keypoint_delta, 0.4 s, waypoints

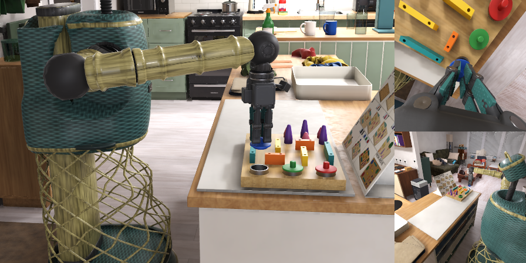R 160 419 1302, 0 100 1, 14 1 -99, 11. Base. Camera 562, -1 30 95, 100 2 0

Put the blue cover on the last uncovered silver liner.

R499538492501501488498501509 B500500500
